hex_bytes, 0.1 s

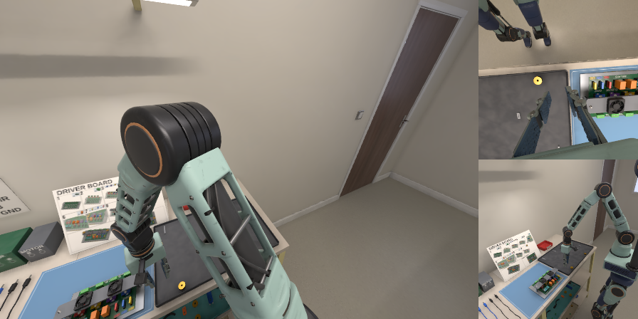R -284 640 276, -1 100 0, -81 0 -59, 37. Base. Camera 742, 0 51 86, 100 0 0

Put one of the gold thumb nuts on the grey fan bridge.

87E72985B8018017A8BF5800800800
